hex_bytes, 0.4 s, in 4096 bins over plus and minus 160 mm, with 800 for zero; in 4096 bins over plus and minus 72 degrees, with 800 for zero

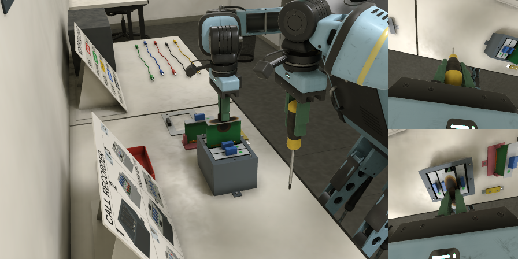R 62 513 1019, 0 100 0, -26 0 97, 11. L 183 390 721, 1 100 0, -26 0 97, 29. Base. Camera 702, -2 48 88, 100 4 0

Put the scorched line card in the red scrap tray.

7FA809699800800800FF8800800800800800800FFF800800800
